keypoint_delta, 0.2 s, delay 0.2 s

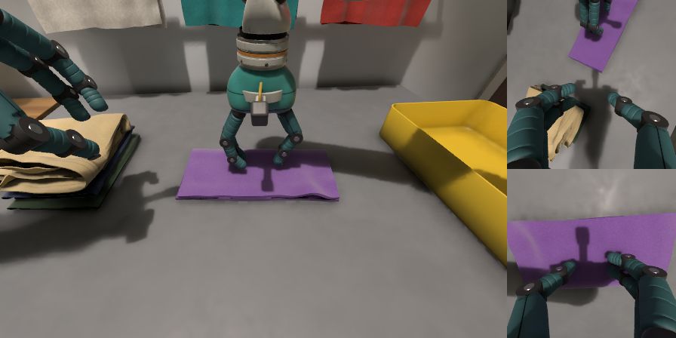R 11 223 277, 0 100 0, -100 0 1, 44, tips 0 -31 146, 12 30 147, -12 30 147. L -172 109 189, 24 91 34, 39 23 -89, 45, tips 0 32 145, 12 -30 147, -12 -30 146. Base. Head -5 42. Camera 1040, 0 67 74, 100 0 0

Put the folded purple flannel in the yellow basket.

R500503500504499499495499501t500500500i500500500m500500500 L500500500502501496499499504t500500500i500500500m500500500 B500500500
